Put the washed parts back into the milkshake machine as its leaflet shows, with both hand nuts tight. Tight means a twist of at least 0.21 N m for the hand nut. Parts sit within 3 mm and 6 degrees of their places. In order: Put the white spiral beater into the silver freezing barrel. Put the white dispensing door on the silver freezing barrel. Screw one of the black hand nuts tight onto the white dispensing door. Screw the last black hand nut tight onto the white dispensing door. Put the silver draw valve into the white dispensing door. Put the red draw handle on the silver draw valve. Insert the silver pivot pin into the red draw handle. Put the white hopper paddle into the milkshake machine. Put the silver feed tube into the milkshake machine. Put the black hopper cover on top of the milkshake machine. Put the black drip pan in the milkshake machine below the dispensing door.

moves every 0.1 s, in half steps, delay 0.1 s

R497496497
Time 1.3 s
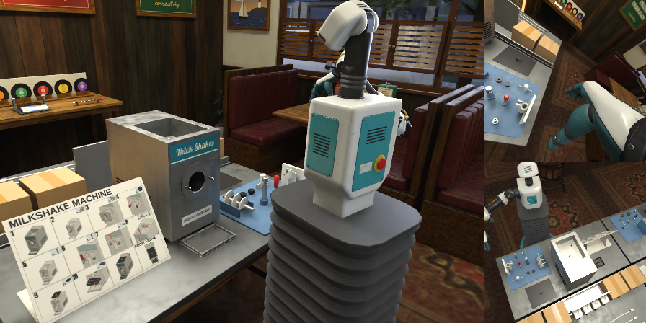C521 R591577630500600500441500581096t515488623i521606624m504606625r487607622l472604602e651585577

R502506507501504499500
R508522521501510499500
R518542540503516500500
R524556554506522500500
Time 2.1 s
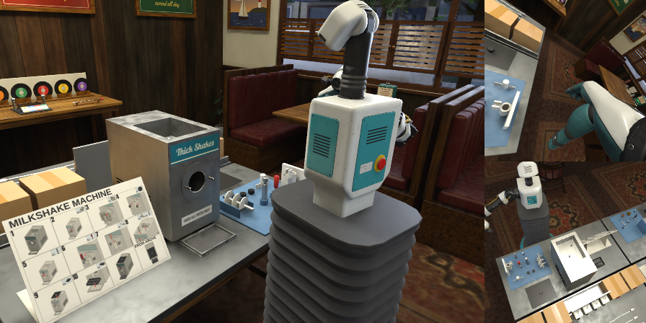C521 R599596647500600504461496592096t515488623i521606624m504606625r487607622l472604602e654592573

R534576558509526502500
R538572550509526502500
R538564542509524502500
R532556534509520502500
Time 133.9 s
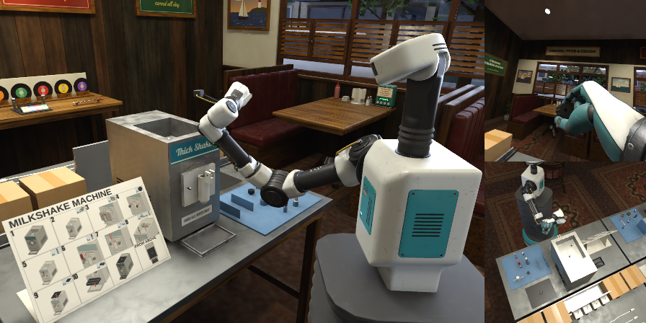C521 R494565564492541591548422540013t519528624i518568625m506545562r490543556l478542551e535627507

R442556403520484504500
R444562410520482501500
R448566418518480500500
R449574424520476498500
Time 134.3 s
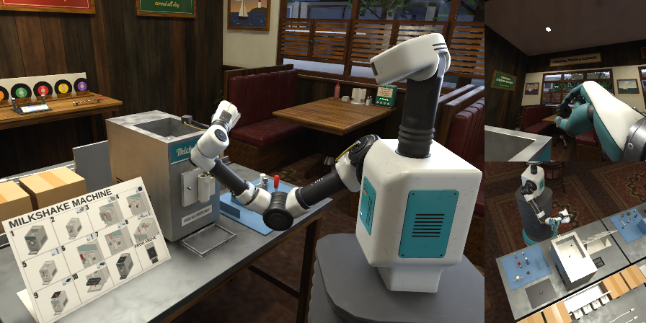C521 R483576547482529594546418534013t519528624i518568625m506545562r490543556l478542551e538638492

R450582425520474498500
R456590430521472497500
R465596435519472495500
R473602442519470495500
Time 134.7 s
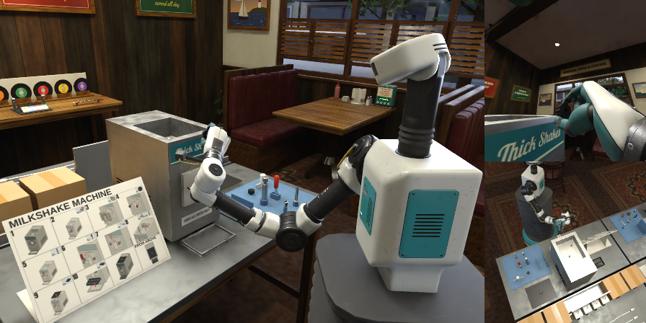C521 R474592533466516593539413530013t519528624i518568625m506545562r490543556l478542551e548649482

R478606445518468494500
R484608453519466492500
R492608460519464492500
R503608468519464492500
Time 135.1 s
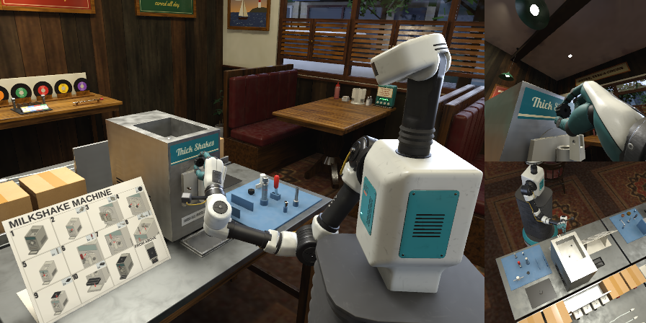C521 R470613523447507584529408525013t519528624i518568625m506545562r490543556l478542551e564657480

R513606475519462492500
R520596485516464493500t501527490
R518578497515468494500
R501548511509480495500
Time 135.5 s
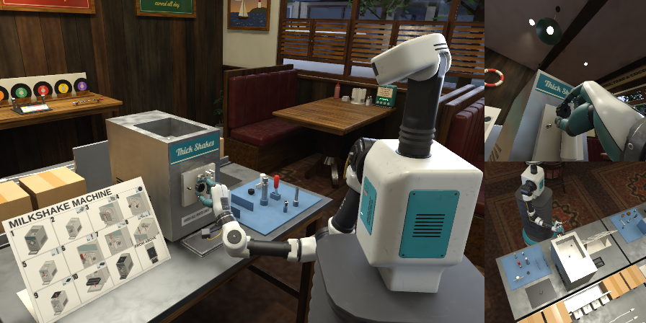C521 R472632520429500570519404520013t518528624i518568625m506545562r490543556l478542551e580660487

R483518520
R480498515
R491496505500500500500
hold
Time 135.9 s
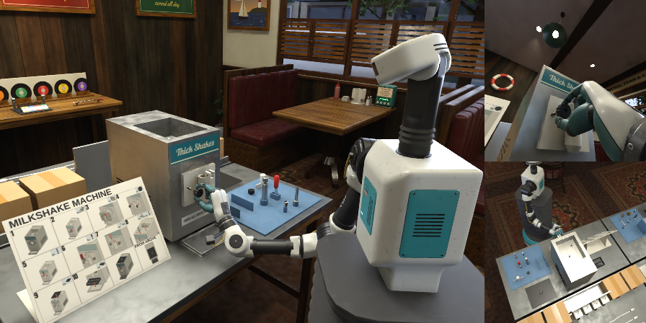C521 R469635523426500567517403519013t518528624i518568625m506545562r490543556l478542551e579659490

hold
hold
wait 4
R500498497
hold
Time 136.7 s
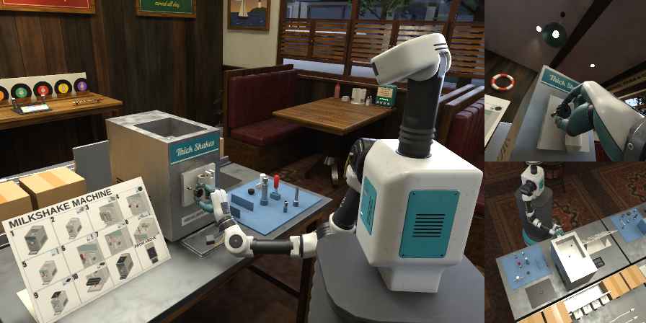C521 R469635523426500567517403519013t518528624i518568625m506545562r490543556l478542551e579659490

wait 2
R498496499
R496496502500502500500
R492496504502504501500
R491496505
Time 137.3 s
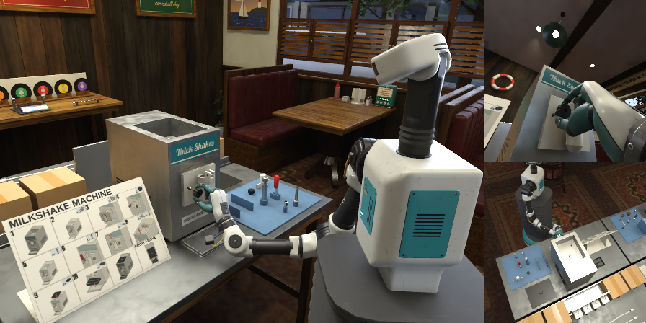C521 R468635523426500568518403519013t517528624i518568625m506545562r490543556l478542551e578658490

R489498504500504500500
R489496504500504500500
R492496504
R492496504502504501500
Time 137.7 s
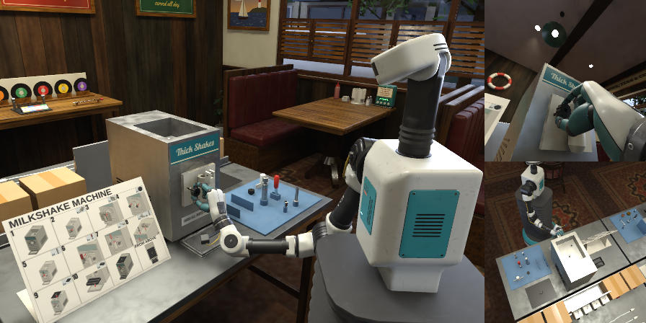C521 R466635524428499570518403518013t517528624i518568625m506545562r490543556l478542551e575658490

R493498505t504527490
R492498504
R492498506
R492496506
